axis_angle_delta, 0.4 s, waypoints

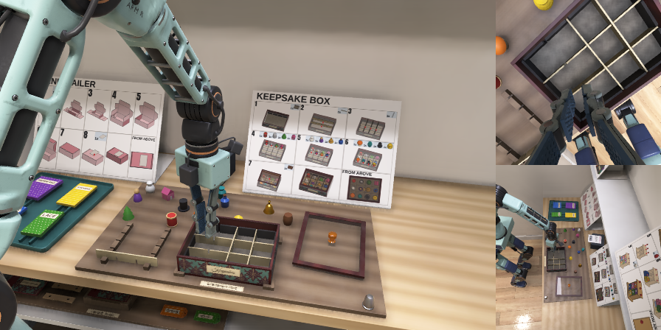R 478 -62 103, 0 0 -100, -25 -97 0, 14. Base. Camera -121 -385 626, 82 31 -48, 36 -93 2

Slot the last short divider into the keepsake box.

position: -3.2 6.0 -0.1; rotation: 0.00 0.00 -1.00 25.3
base: 0.0 0.0 0.0
